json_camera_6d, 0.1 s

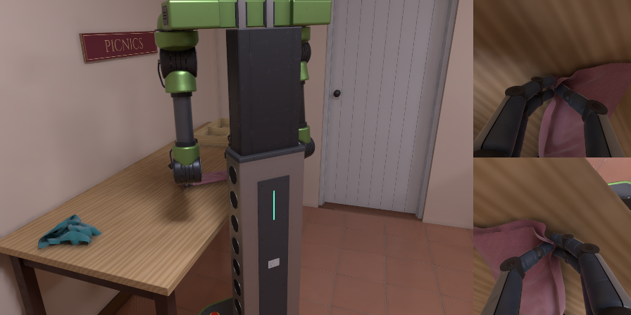R -14 92 1829, 3 94 34, 37 31 -88, 0, tips 0 -7 144, 12 5 147, -12 7 145. L -241 133 1734, 3 94 35, -45 -30 84, 0, tips 0 12 145, 12 -4 146, -12 -2 146. Base. Camera 726, -3 -94 -34
{"right": {"position": [-0.014, 0.092, 1.829], "rotation": [0.927, -0.154, 0.343, 0.375, 0.305, -0.875], "gripper": 0.000, "thumb": [0.000, -0.007, 0.144], "index": [0.012, 0.005, 0.147], "middle": [-0.012, 0.007, 0.145]}, "left": {"position": [-0.241, 0.133, 1.734], "rotation": [-0.895, 0.181, -0.409, -0.446, -0.296, 0.845], "gripper": 0.000, "thumb": [0.000, 0.012, 0.145], "index": [0.012, -0.004, 0.146], "middle": [-0.012, -0.002, 0.146]}, "base": [0.000, 0.000, 0.000]}

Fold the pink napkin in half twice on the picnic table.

{"right": {"position": [-0.014, 0.090, 1.828], "rotation": [0.926, -0.154, 0.343, 0.375, 0.304, -0.876], "gripper": 0.000, "thumb": [0.000, 0.002, 0.140], "index": [0.012, -0.006, 0.142], "middle": [-0.012, 0.001, 0.142]}, "left": {"position": [-0.242, 0.131, 1.734], "rotation": [-0.895, 0.180, -0.408, -0.445, -0.294, 0.846], "gripper": 0.000, "thumb": [0.000, 0.000, 0.140], "index": [0.012, 0.006, 0.142], "middle": [-0.012, 0.007, 0.142]}, "base": [0.000, 0.000, 0.000]}
